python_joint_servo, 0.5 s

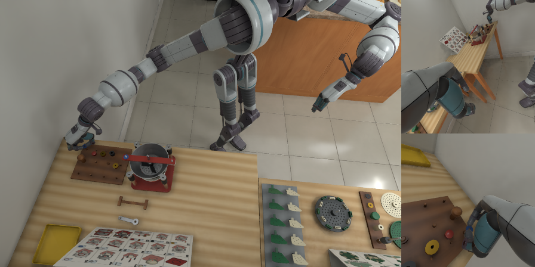R joints -35 17 84 91 29 -66 36, -201 -935 41, 0 -1 -100, -26 -97 1, 4, tips 24 39 133, 27 73 135, 9 55 81. L joints 77 52 -75 133 85 -60 -15, 414 23 225, -2 -2 -100, 2 100 -2, 23, tips 21 -28 153, 22 -88 154, 9 -54 93. Torso joints 543. Base. Camera 552 -855 1113, -36 34 -87, 64 77 3
right.servo_j([-0.603, 0.299, 1.460, 1.583, 0.501, -1.145, 0.622])
right.gripper.move(0.004)
right.move_thumb(0.024, 0.039, 0.133)
right.move_index(0.027, 0.073, 0.135)
right.move_middle(0.009, 0.055, 0.081)
left.servo_j([1.344, 0.905, -1.308, 2.324, 1.485, -1.043, -0.254])
left.gripper.move(0.023)
left.move_thumb(0.021, -0.028, 0.153)
left.move_index(0.022, -0.088, 0.154)
left.move_middle(0.009, -0.054, 0.093)
torso.move(0.543)
base.move(0.000, 0.000, 0.000)

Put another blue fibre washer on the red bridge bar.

right.servo_j([-0.667, 0.291, 1.487, 1.825, 0.602, -1.287, 0.596])
right.gripper.move(0.000)
right.move_thumb(0.025, 0.043, 0.132)
right.move_index(0.027, 0.071, 0.134)
right.move_middle(0.009, 0.055, 0.080)
left.move_index(0.022, -0.089, 0.154)
